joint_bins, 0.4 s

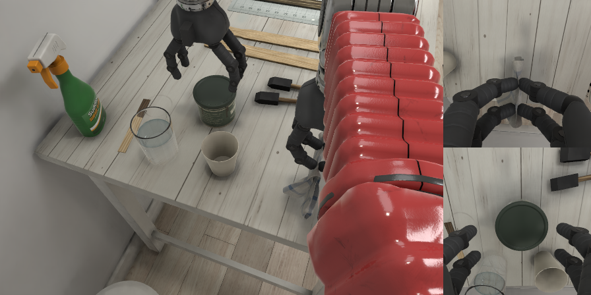R joints 103 11 -106 29 -74 88 16, 728 -217 123, 0 0 -100, -100 0 0, 97, tips 18 -57 147, 18 56 147, -18 57 147, -18 -57 147. L joints 110 1 -100 82 -76 82 -97, 490 -97 132, 0 0 -100, -100 -6 0, 0, tips 18 8 144, 18 -6 143, -18 -8 144, -18 7 143. Torso joints 332. Camera 495 198 561, 27 -50 -82, -93 -37 -8

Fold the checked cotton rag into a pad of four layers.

128 128 128 127 128 128 128 197 128 128 128 128 128 128 128 128 128 128 128 128 128 128 126 129 122 124 129 0 128 128 128 128 128 128 128 128 128 128 128 128 128
